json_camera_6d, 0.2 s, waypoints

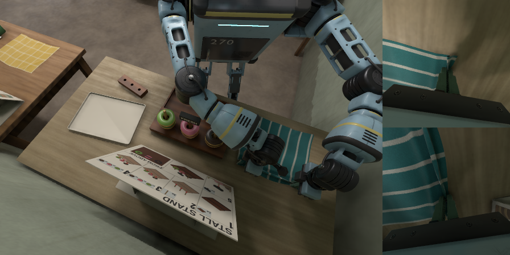R 231 154 697, -1 43 90, -40 83 -39, 7. L 405 222 666, -1 43 91, -41 83 -39, 2. Base. Camera 1509, 0 -42 -91
{"right": {"position": [0.231, 0.154, 0.697], "rotation": [0.914, 0.368, -0.168, -0.405, 0.826, -0.392], "gripper": 0.007}, "left": {"position": [0.405, 0.222, 0.666], "rotation": [0.913, 0.371, -0.168, -0.407, 0.826, -0.391], "gripper": 0.002}, "base": [0.000, 0.000, 0.000]}

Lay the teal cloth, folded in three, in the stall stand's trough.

{"right": {"position": [0.231, 0.152, 0.697], "rotation": [0.914, 0.367, -0.170, -0.405, 0.821, -0.403], "gripper": 0.005}, "left": {"position": [0.406, 0.220, 0.665], "rotation": [0.913, 0.370, -0.171, -0.407, 0.820, -0.401], "gripper": 0.003}, "base": [0.000, 0.000, 0.000]}
